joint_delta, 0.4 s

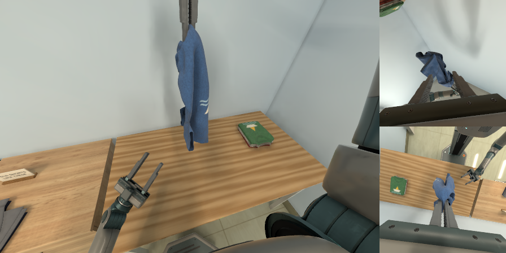R joints 151 21 -125 80 -36 97 43, 542 -148 726, 0 0 -100, -2 100 0, 7. L joints -11 18 -20 118 143 -36 44, 446 35 332, 45 -72 53, 72 65 26, 63. Torso joints 856. Base. Head -17 43. Camera 133 -25 787, 70 -22 -68, -30 -95 0

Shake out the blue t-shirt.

R507490489480509509686499 L422354519479499461466500
